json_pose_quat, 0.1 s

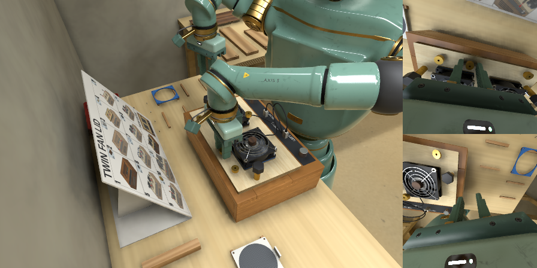R 371 -207 204, 0 0 -100, 5 -100 0, 28. L 514 -3 131, 0 0 -100, -33 -94 0, 30. Base. Camera 843 323 660, -44 -55 -71, -74 67 -6
{"right": {"position": [0.371, -0.207, 0.204], "rotation": [0.002, -1.000, -0.025, 0.001], "gripper": 0.028}, "left": {"position": [0.514, -0.003, 0.131], "rotation": [0.000, -0.986, 0.166, 0.000], "gripper": 0.030}, "base": [0.000, 0.000, 0.000]}

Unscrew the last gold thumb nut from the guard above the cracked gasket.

{"right": {"position": [0.372, -0.196, 0.202]}, "left": {"position": [0.514, -0.001, 0.139]}}
